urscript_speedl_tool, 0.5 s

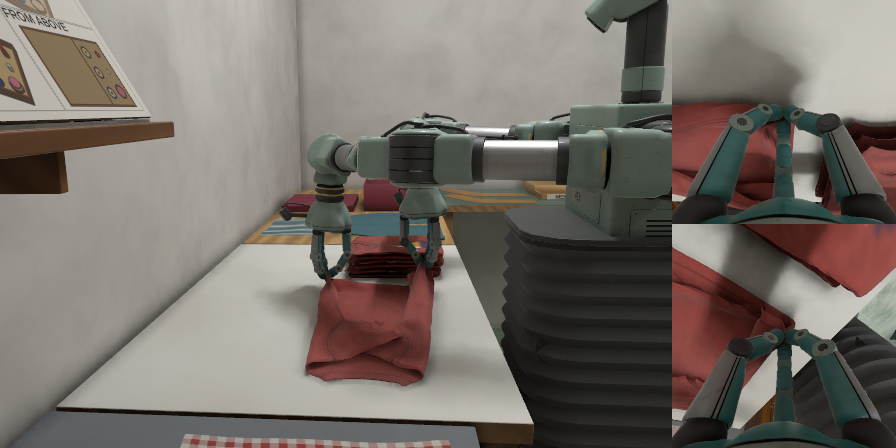R 176 302 1135, 5 100 0, 100 -5 -8, 1, tips 0 -8 148, 7 5 149, -8 5 148. L -26 328 1151, -6 100 1, -43 -4 90, 2, tips 0 8 147, 8 -5 148, -7 -5 145. Base. Camera 368, 0 20 98, 100 2 0

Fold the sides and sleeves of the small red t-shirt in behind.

speedl(in_tool([-0.017, 0.062, -0.005, -0.10, -0.05, 0.00]), a=5) # right
rq_move(195) # right
set_thumb([0.000, 0.000, 0.000]) # right
set_index([0.000, 0.000, 0.000]) # right
set_middle([0.000, 0.000, 0.000]) # right
speedl(in_tool([0.016, 0.002, -0.025, -0.05, 0.09, 0.00]), a=5) # left
rq_move(211) # left
set_thumb([0.000, 0.000, 0.000]) # left
set_index([0.000, 0.000, 0.000]) # left
set_middle([0.000, 0.000, 0.000]) # left
set_base([0.000, 0.000, 0.000])
